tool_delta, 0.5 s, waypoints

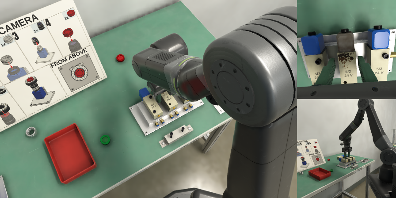R 51 707 395, 0 100 0, 87 0 49, 44. Base. Camera 1594, -1 88 47, 100 1 0

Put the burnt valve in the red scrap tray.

R501500503500500501460 B500500500
